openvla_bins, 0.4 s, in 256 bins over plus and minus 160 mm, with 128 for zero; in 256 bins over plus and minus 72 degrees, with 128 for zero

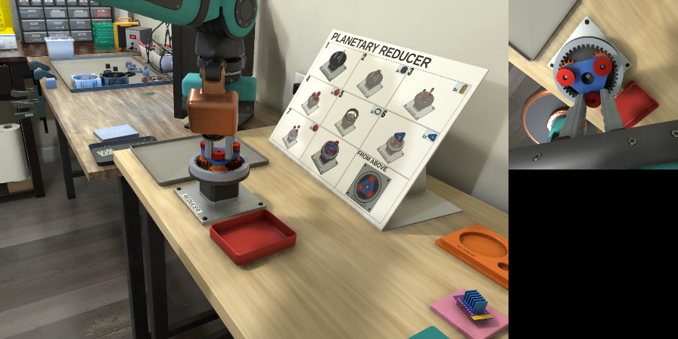R -59 -32 709, -5 90 43, 100 7 -2, 22. Camera 394, 5 -90 -43

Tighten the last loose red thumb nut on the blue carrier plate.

128 128 128 127 140 134 1
